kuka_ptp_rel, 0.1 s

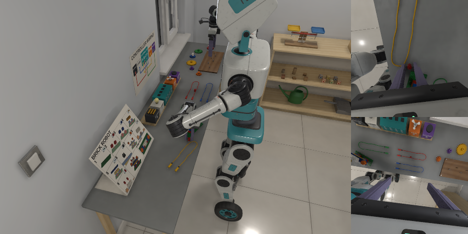R joints 92 97 -64 128 -72 112 -146, 270 -410 1096, 0 0 -100, 0 -100 0, 128. L joints 68 34 -111 116 56 -70 2, 303 120 749, 1 -1 -100, 100 0 0, 28. Torso joints 405. Base. Camera 66 1166 1897, 22 -71 -67, -96 -27 -3

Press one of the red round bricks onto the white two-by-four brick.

L: GRIP(0.0)
